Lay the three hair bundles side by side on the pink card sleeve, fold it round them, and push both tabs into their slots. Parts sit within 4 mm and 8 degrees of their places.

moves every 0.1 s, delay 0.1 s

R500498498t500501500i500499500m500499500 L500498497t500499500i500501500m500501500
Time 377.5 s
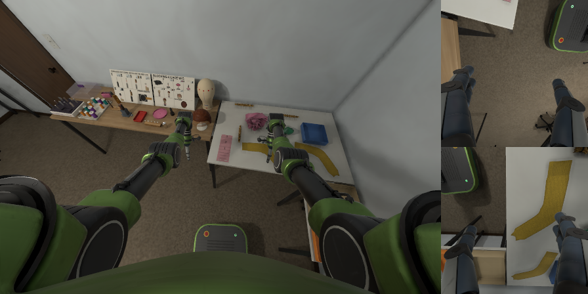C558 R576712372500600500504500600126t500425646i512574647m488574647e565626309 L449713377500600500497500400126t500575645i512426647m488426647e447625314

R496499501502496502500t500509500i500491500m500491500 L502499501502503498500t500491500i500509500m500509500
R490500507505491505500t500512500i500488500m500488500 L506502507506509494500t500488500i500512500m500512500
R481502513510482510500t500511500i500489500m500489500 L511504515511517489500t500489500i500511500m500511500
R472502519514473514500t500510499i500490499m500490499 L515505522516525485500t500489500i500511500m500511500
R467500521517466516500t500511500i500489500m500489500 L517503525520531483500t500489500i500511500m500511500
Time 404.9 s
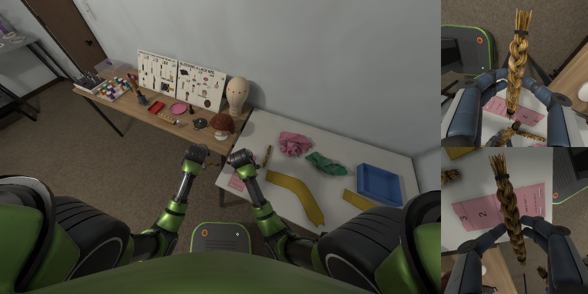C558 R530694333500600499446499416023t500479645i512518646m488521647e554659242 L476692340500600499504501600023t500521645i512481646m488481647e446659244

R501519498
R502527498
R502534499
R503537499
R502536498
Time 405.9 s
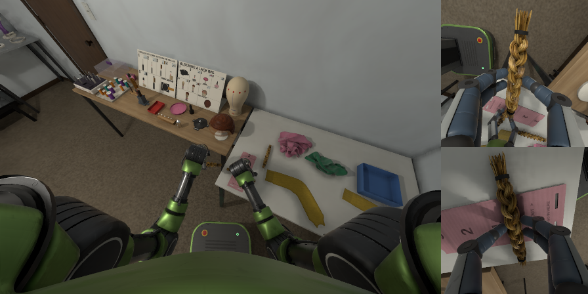C558 R532717333500600500447500415023t500479645i512518646m488521647e556659239 L476692340500600499504500600023t500521645i512481646m488481647e446659244

hold
R500502499
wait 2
Rt500508497i500494498m500493498
Rt500503499i500498499m500498499
Rt500499500i500501500m500501500
Rt500498500i500502500m500502500
Rt500496500i500503500m500503500
Ri500503500m500504500
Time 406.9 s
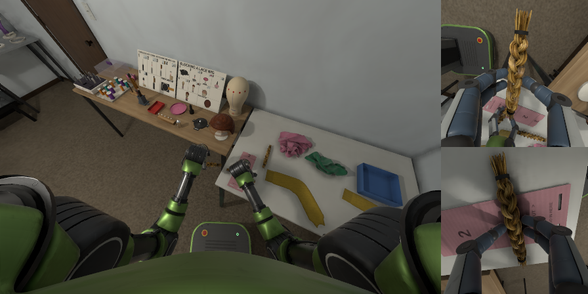C557 R532718333500600500447500415027t500477645i512521646m488522646e556659239 L476692340500600499504501600023t500521645i512481646m488481647e446659245

Rt500497500
Rt500497501
R500500499t500497501i500502500m500503501
R500496499t500497501m500503501
R501490499t500497501i500501500
R503480501i500501500m500501500 Li500509497m500510496
R506470504t500501500m500499500
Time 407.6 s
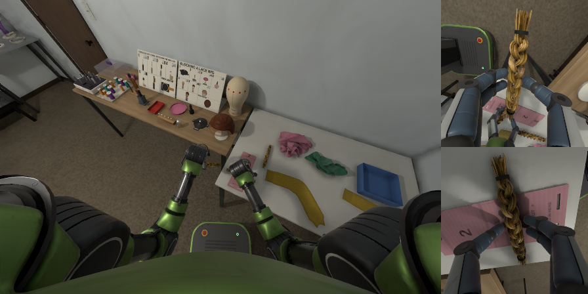C558 R532717333500600500447500415035t500473646i512523646m488527647e556659238 L476692340500600499504501600023t500521645i512481646m488481647e446659244

R513460509500501500500t500501500
R520454515500502500500i500501501
R526455519500506500500m500499500
R530461521500512500500
R530472521500520500500
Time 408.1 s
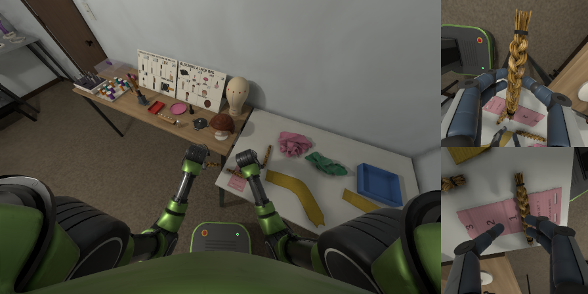C558 R539700338500600500443500418034t500474646i512525647m488525647e555659242 L476692340500600500504500600023t500521645i512481646m488481646e446659245

R528483520500527500500
R527492519500533499500
R526496519500537499500
R526498519500538499500
R525499519500539500500
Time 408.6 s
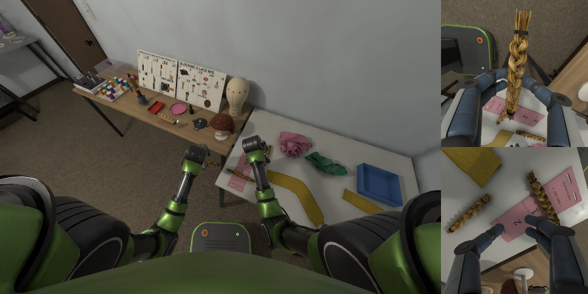C558 R551694347499600500414500449034t500474646i512525647m488525647e553657254 L476692340500600500504500600023t500521645i512481646m488481646e446659244

R525499518500539500500
R525499518499539500500
R525499518499538499500
R526499518499538499500
R528503520500535499500
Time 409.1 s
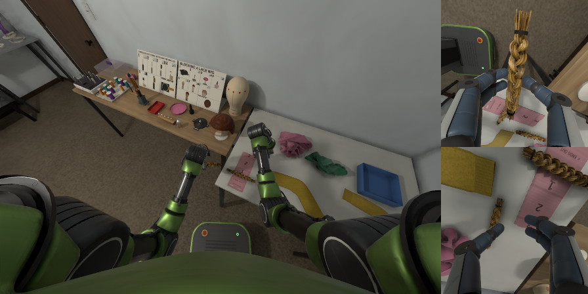C558 R561694355499600500400499504034t500474646i512525647m488525647e552653270 L476692340500600500504500600023t500521645i512481646m488481646e446659244

R531507522500530500500
R533512523500522500500
R533515523500515500500
R527515519
R520512514
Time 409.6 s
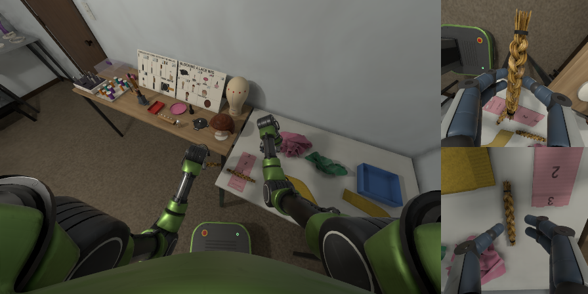C558 R575699365499600499408500540034t500474646i512525647m488525647e556647285 L476692339500600500504500600023t500521645i512481646m488481646e446659244

R512507508
hold
hold
hold
hold
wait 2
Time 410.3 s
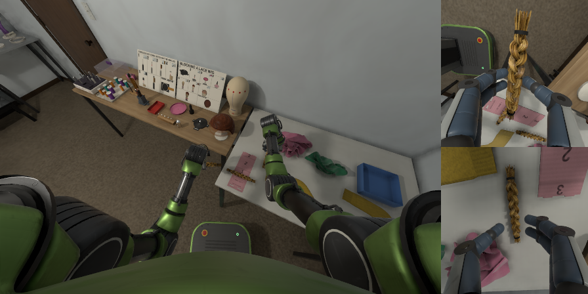C558 R579701368499600500409500541034t500474646i512525647m488525647e558644289 L476692339500600499504501600023t500521645i512481646m488481646e446659244

hold
R499500499
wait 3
R500503499t500497500i500503500m500503500
R500508499500501500500t500493500i500507500m500507500
R500516498
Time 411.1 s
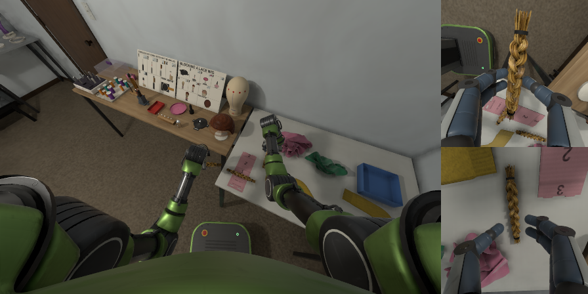C558 R579702368499600500409500541037t500473646i512526647m488526647e558644289 L476692339500600499504501600023t500521645i512481646m488481646e446659244

R499522498
R499528497
R499529497
R500526497
R500521498501500499500
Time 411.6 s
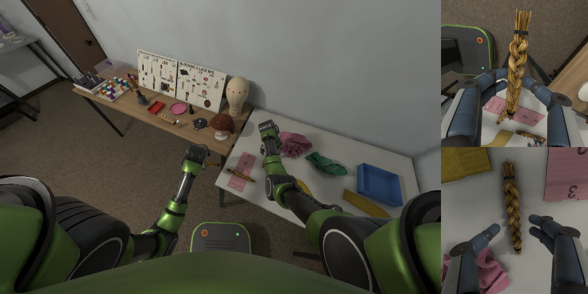C558 R578713367499600499409500542048t500467646i512532647m488532647e558644290 L476692339500600499504501600023t500521645i512481646m488481646e446659244

R500515498
R499510499
hold
R500502500
hold
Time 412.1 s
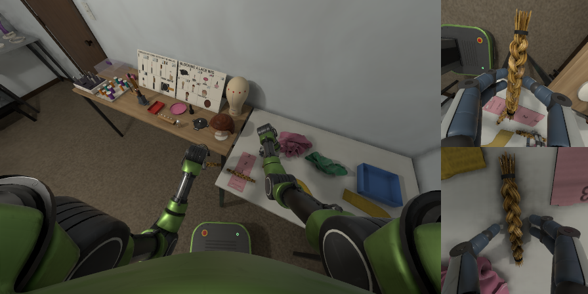C558 R578718367500600500409500542048t500467646i512532647m488532647e558643290 L476692339500600499504501600023t500521645i512481646m488481646e446659244

hold
hold
Rt500505500i500495500m500495500
Rt500506500i500494500
Rm500495500
Rt500506500i500494500m500494500
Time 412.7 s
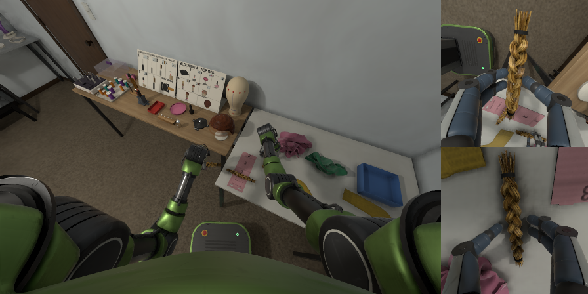C558 R579719367500600500409500542039t500471646i512528647m488528647e558643291 L476692339500600499504501600023t500521645i512481646m488481646e446659244

Rt500506500i500494500m500494500
Rt500506500i500494500m500494500
Rt500506500i500494500m500494500
Rt500506500i500494500m500494500
R499498499t500502499i500498499m500499499
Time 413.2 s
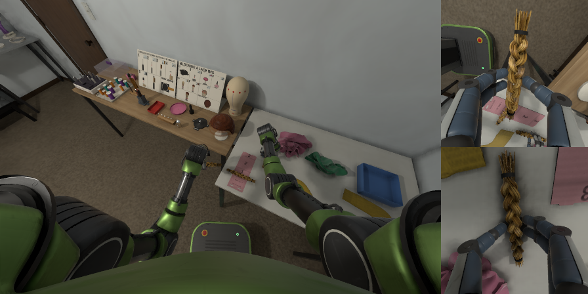C558 R579719367500600500409500542025t500479646i512521647m488521647e558643291 L476692339500600499504501600023t500521645i512481646m488481646e446659244

R500494499t500506497i500495498m500496498
R499489498t500510496i500492497m500493497
R497478496t500512496i500490497m500491498
R492468493m500491498
R485457487500499500500
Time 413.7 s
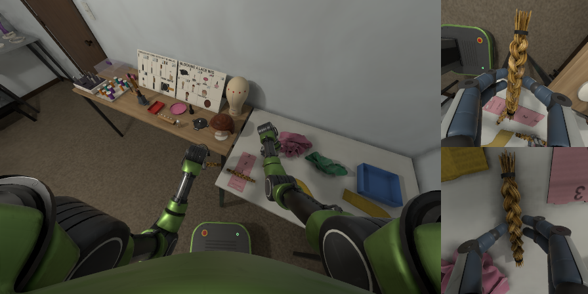C558 R578714367500600500409500542023t500480645i512520647m488521647e558644289 L476692339500600499504501600023t500521645i512481646m488481646e446659244

R478452481500497500500m500491497
R472455475499492500500
R468462471499485500500
R467475470499476500500
R467486469500468500500
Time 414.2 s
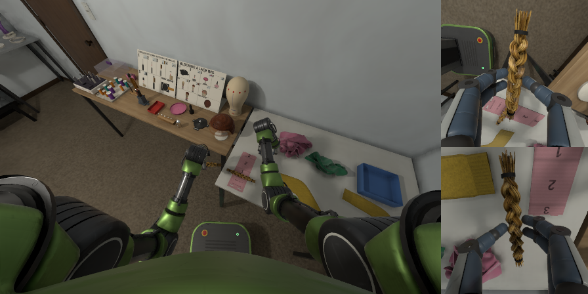C558 R568696358500600500405500531023t500480645i512520647m488520647e555650279 L476692339500600499504501600023t500521645i512481646m488481646e446659244

R468494470499463500500
R469497470500461500500
R469498471500460500500
R469499471500459500500
R469499471500459500500
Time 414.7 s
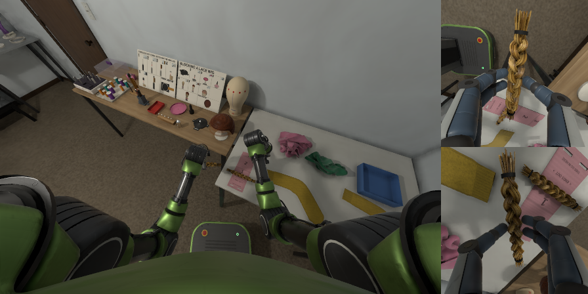C558 R554694346500600500403501477023t500480645i512520647m488520647e552656261 L476692340500600499504501600023t500521645i512481646m488481646e446659244

R469499471500459500500
R469499471500460501500
R468500471500460501500
R467504470500464501500
R466510469500468500500
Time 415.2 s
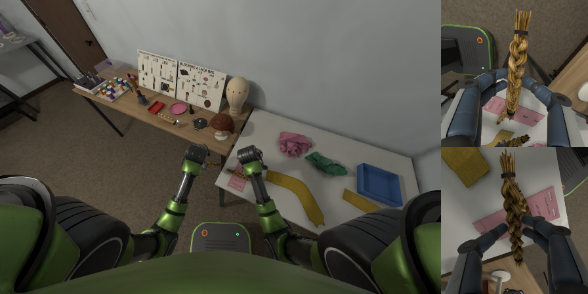C558 R541694334500600500433500426023t500480645i512520647m488520647e554659243 L476692340500600499504501600023t500521645i512481646m488481646e446659244

R466518469500477500500
R467524470500485501500
R473524475500492501500
R480520481
R489512488
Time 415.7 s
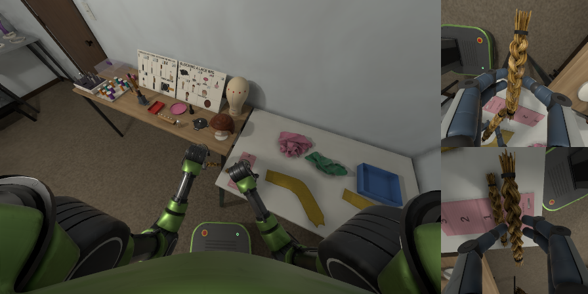C557 R527702323501600500456500410023t500480645i512520647m488520647e560658232 L476692340500600499504501600023t500521645i512481646m488481646e446659245

hold
hold
hold
hold
R500503500
R499507500500501500500
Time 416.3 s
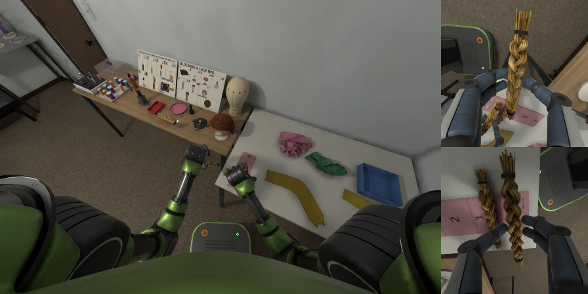C558 R526704320500600500456500410023t500480645i512520647m488520647e561658230 L476692340500600499504501600023t500521645i512481646m488481646e446659245

R499514499
R499518499500501500500
R500522498
R500523498500501501500
R500521498
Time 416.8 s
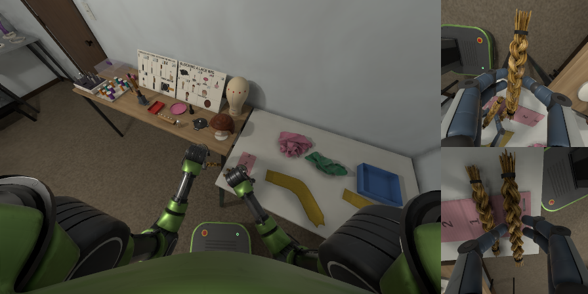C558 R525711320500600500455500411023t500480645i512520647m488520647e561658231 L476692340500600499504501600023t500521645i512481646m488481646e446659245

R500517499
R500512499
R500508499
R500504499
hold
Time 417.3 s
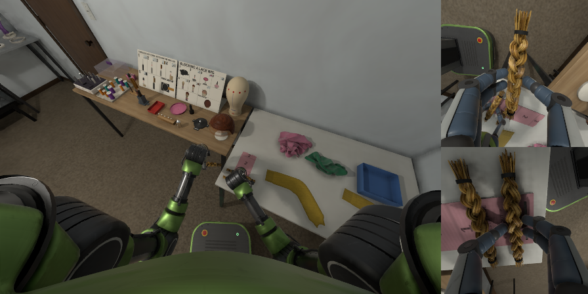C558 R525718320499600500455499411023t500480645i512520647m488520647e561658230 L476692340500600499504501600023t500521645i512481646m488481646e446659245

hold
hold
Rt500505499i500495499m500496499
Rt500501500i500499500m500500501
Rt500499500i500502500m500502500
Rt500497500i500503500m500503500
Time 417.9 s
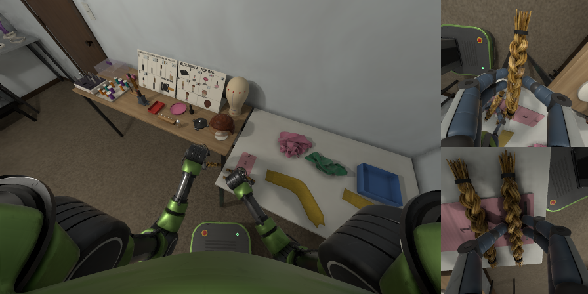C558 R525718320499600500455499411026t500479646i512521647m488521647e561658230 L476692340500600499504501600023t500521645i512481646m488481646e446659245

Rt500496500i500504500m500504500
Rm500504500
Rt500497500i500503500m500502500
hold
Rt500498500i500502500
hold
R499500499502500499500t500499500
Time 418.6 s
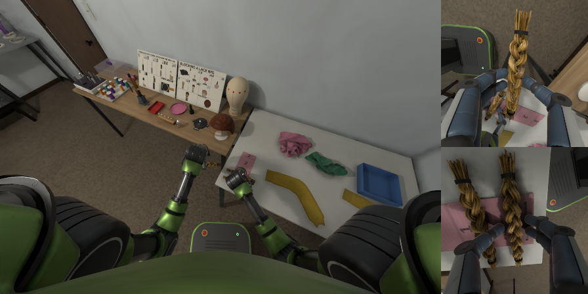C558 R525718320499600500455499411034t500474646i512525647m488525647e561658230 L476692340500600499504501600023t500521645i512481646m488481646e446659245

R499499498505500497500t500499500
R499497497510500495500t500500499
R499495496516500492500t500501500
R498494494521500489500t500501500
R498493494525499487500
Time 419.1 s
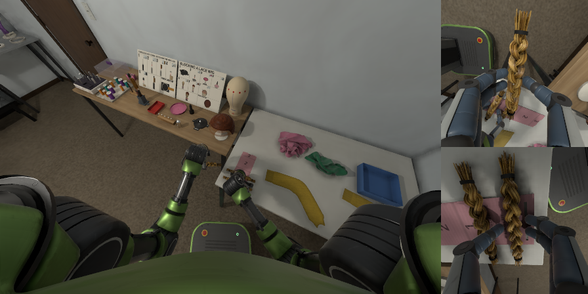C558 R525717320506599512455514412035t500474645i512526647m488525647e563658228 L476692340500600499504501600023t500521645i512481646m488481646e446659244

R498493494526499487500
R498493495526499488500i500499500
R499495498523499489500
R500496502518499492500
R503497507512499494500
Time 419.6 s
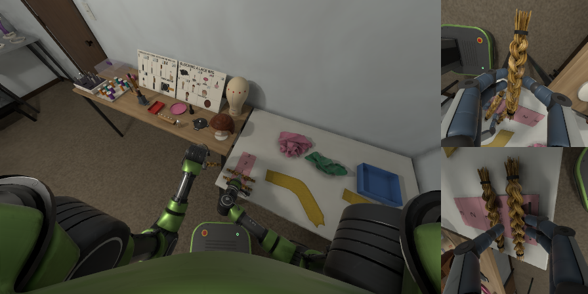C557 R525714319523586546462552423034t500474645i512525647m488525647e571657227 L476692340500600499504501600023t500521645i512481646m488481646e446659245

R505498510
R506499512
R506499511
R505499509
R504500506
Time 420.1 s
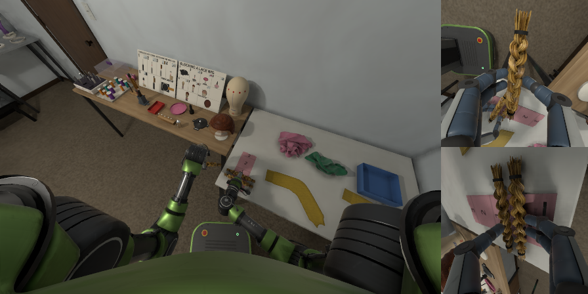C557 R527714324526581553464559427034t500474645i512525647m488525647e570657227 L476692340500600499504501600023t500521645i512481646m488481646e446659245

R501499503
R500498499
R498493496
R497486492
R498476495
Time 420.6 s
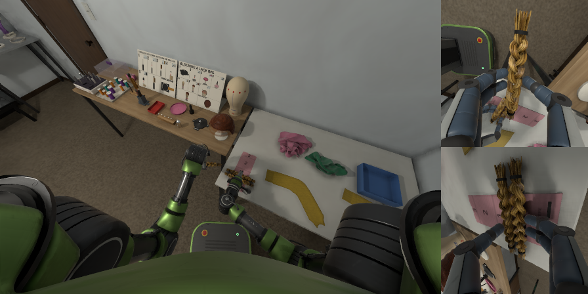C558 R527713324526581553464559427034t500474645i512525647m488525647e569657227 L476692340500600499504501600023t500521645i512481646m488481646e446659245

R501466501
R506461513499501502500
R512461526496503504500
R517467535491506508500 L503499497
R518476540485509513500 L510499493
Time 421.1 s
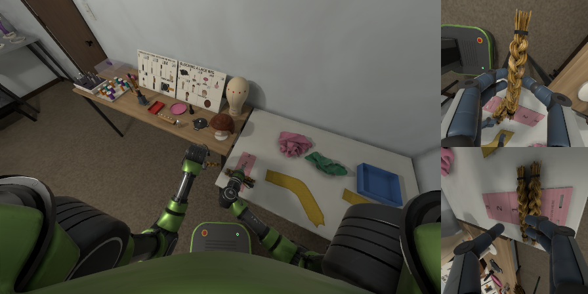C557 R529699329524583550461555426034t500474645i512525647m488525647e569657226 L476692340500600499504501600023t500521645i512481646m488481646e446659245

R518484541480512518500 L522500487500502500500
R518491541476514521500 L537501479501506500500
R519495539474515523500 L550502471501511500500
R519497539473516524500 L559503465502518499500
R519497538473516525500 L563506462503522499500
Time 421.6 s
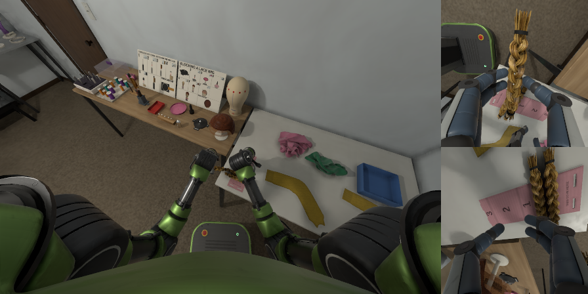C558 R537694345505599517436516424034t500474645i512525647m488525647e555659241 L490692332500600500513500599023t500521645i512481646m488481646e445659243

R519498538472516524500 L564511462503524499500
R519502539474515523500 L560517464502521499500
R520509540478513519500 L555523467501516499500
R520519540484510515500 L545525473
R520528538490506509500 L532522480500505499500
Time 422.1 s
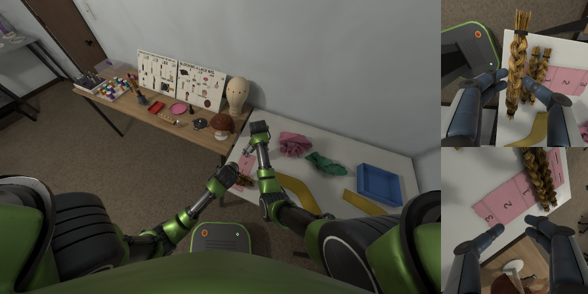C558 R544696362472594482425466444034t500474645i512525647m488525647e552652274 L515699318500600504541496591023t500521646i512481646m488481646e444659242

R517530532495504505500 L520515487
R512527524498502502500
R507518515 L503503497500500499500
R503510507
hold
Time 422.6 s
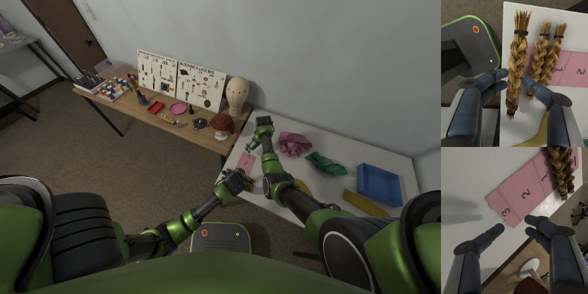C558 R550707373464590476425457450034t500474645i512525647m488525647e556643291 L522704314501600504543496590023t500521646i512481646m488481646e445659243

hold
hold
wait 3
L499500500
hold
hold
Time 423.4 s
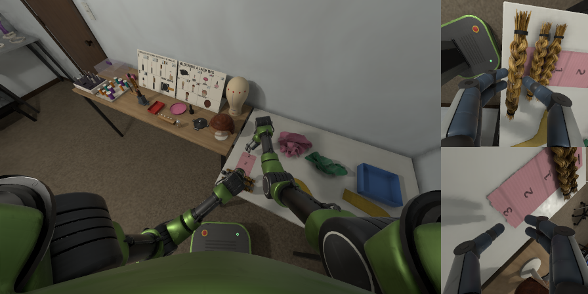C558 R550708373465590476425457450034t500474645i512525647m488525647e556643291 L522704314502600504543496590023t500521646i512481646m488481646e445659243

hold
L499503499
L498507500
L497513500
L497518501
L497522501
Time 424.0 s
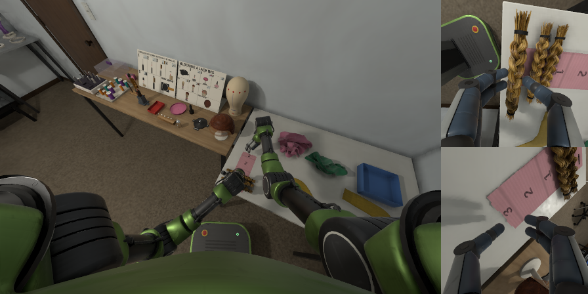C558 R550708373465590476425457450034t500474645i512525647m488525647e556643291 L521706314502600504543496590023t500521646i512481646m488481646e445659243

L498523501
L499521500
L499517500500499499500
L499512499
L499508499
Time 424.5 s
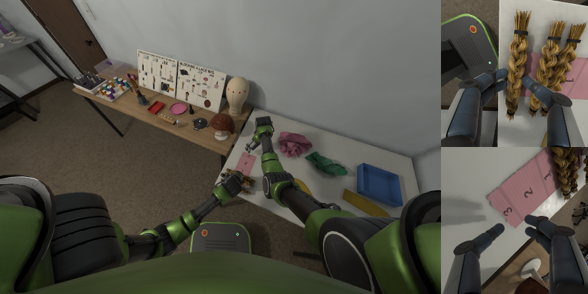C558 R550708373465590476425457450034t500474645i512525647m488525647e556643291 L520716315502600504543496590023t500521646i512481646m488481646e445659242

hold
L500502499
hold
hold
Lt500492498i500507498m500507498
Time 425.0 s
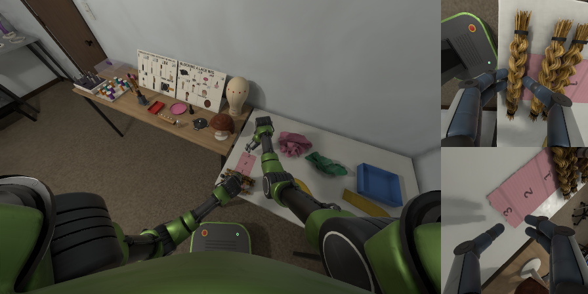C558 R550708373465590476425457450034t500474645i512525647m488525647e556643292 L520718315502600504542496591023t500522646i512482646m488481646e445659242

Lt500497499i500502499m500502499
Lt500501500i500499500m500499500
Lt500502500i500498500m500498500
Lt500503500i500497500m500497500
Lt500503500i500497500m500497500
Li500497500
Li500497500m500498500
L499499499501500500500m500498500
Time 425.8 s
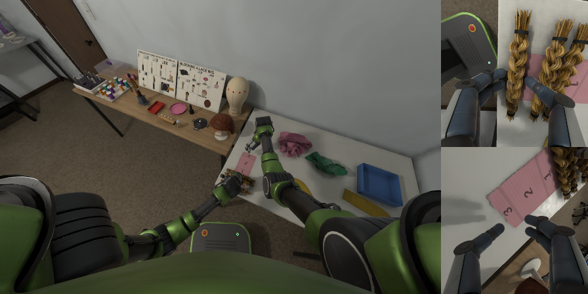C558 R550708373465590476425457450034t500474645i512525647m488525647e556643291 L520718315502600504542496591032t500526646i512477646m488477646e444659242

L500499498503500499500
L500498497507500497500
L501496495513500494500
L500495494519500491500
L499494493524501489500
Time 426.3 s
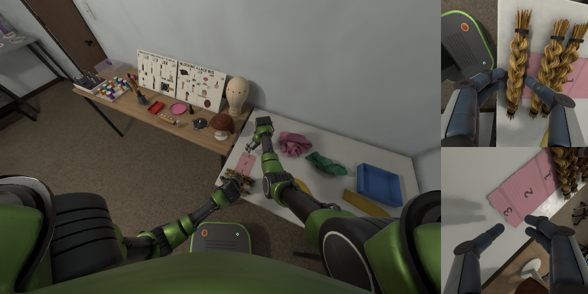C558 R550708373464590476425457450034t500474645i512525647m488525647e556643291 L521717314506599514542485590034t500526646i512476646m488476646e441659240

L498493492526501488500
L499494493525501488500
L501494496523501488500
R500499500 L503496501518501491500
L505498505512501494500
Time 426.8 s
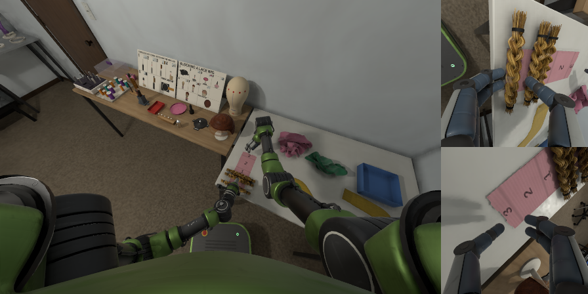C558 R550708374465590476425457450034t500474645i512525647m488525647e556643292 L521714313522586546536449578034t500526646i512476646m488475646e429657234

L506498509
L506499511
L505499511501500499500
L505499509
L503499506
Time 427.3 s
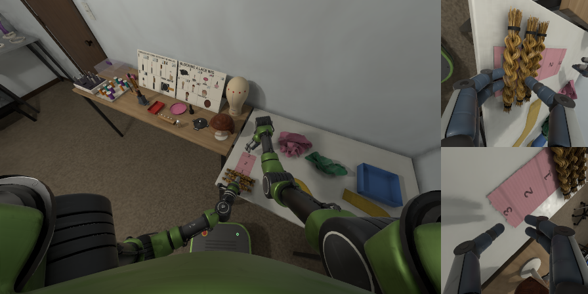C558 R550708374465590476425457450034t500474645i512525647m488525647e556642292 L523714317526581553535442573034t500526646i512475646m488475646e429657234

hold
L499497498
L498494495
L496486493499500501500
L495479493496500501500
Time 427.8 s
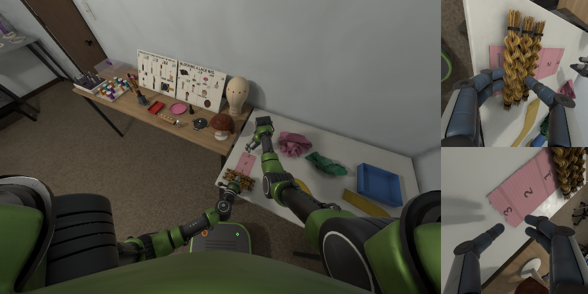C558 R550708374465590476425457450034t500474645i512525647m488525647e556642292 L523713318526581553535441573034t500526646i512475646m488475646e430657234

L496474501489501502500
L498474509482501502500
L501479519476502503500
L503484523474502503500
L504488521476503503500
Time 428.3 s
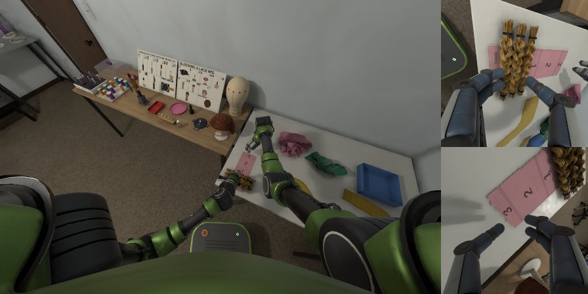C558 R550708374465590476425457450034t500474645i512525647m488525647e556642292 L522704321523591534537460584034t500526646i512475646m488475646e433657234

L503492516481503502500
L501495509
L500497504495501501500
hold
L500499499
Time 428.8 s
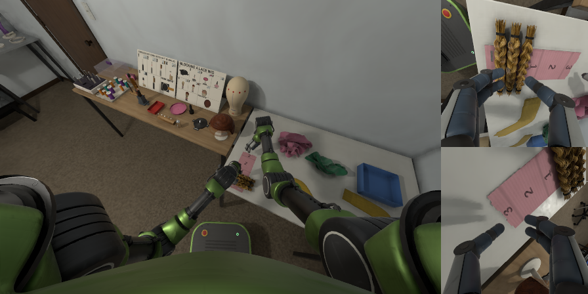C558 R550708373465590476425457450034t500474645i512525647m488525647e556643291 L523701326521597513540479589034t500526646i512475646m488475646e443659241

hold
hold
Rt500507500i500491500m500492500 Lt500507500i500492501m500492501
Rt500512500i500487500m500487500 Lt500516500i500483501m500484501
Rt500509500i500491500m500491500 Lt500523500i500476500m500476500
Rt500507498i500494498m500494498 Lt500526500i500473500m500473500
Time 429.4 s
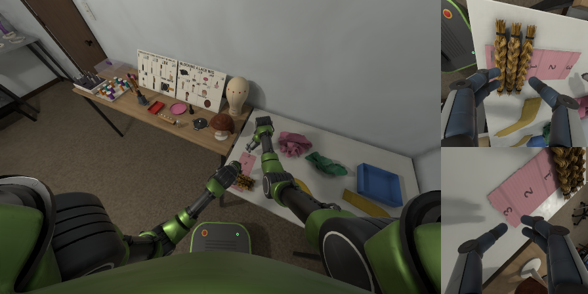C558 R550708374465590476425457450018t500482646i512517647m488517647e556643292 L523701326521597513540479589054t500536646i512465647m488465647e444659241

Rt500502500i500497499m500496499 Lt500527499i500473499m500474499
Rt500505498i500494498m500495498 Lt500524500i500477500m500477500
Rt500513495i500489496m500489496
Rt500501501i500500501m500500501 Lt500510499i500490499m500490499
Rt500502500i500499500m500498500 Lm500494499
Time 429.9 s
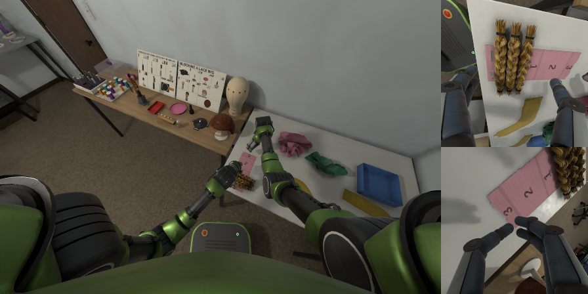C558 R550708374465590476425457450000t500493642i512507644m488508644e556643292 L523701326521597513540479589125t500572646i512430647m488431647e444659241

Rt500494503i500505502m500505502
Rm500503501 Lt500501500m500498500
Ri500503501 L500500500499500500500i500499500
L502502501497501501500
L505506504493501503500
L509511508489502506500
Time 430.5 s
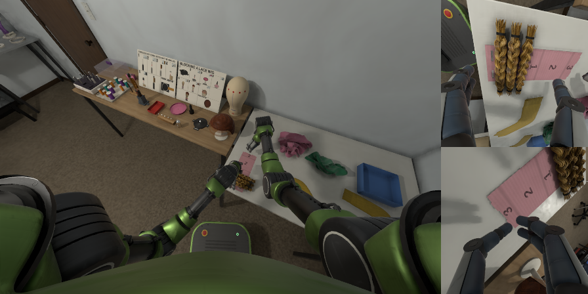C558 R550708374465590476425457450007t500488645i512511646m488512646e556643292 L523702326521597512540481590126t500575645i512426646m488426646e444659242

L512515511485502508500
R500502499 L512518512484502508500
R499507500 L511521510486502506500
R498513500500499500500 L507523506490501504500
R496520500 L504524502494501502500
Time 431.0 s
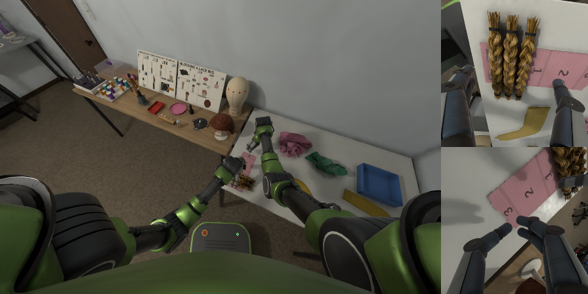C558 R550709373465590476425457450007t500488645i512512646m488512646e555642291 L527709330511599492543502590126t500575645i512426646m488426647e455657254

R496523499 L501523500
R497521499 L500520499
R498516498 L499515500
R498510497 L499510500
R498505495 L499508499
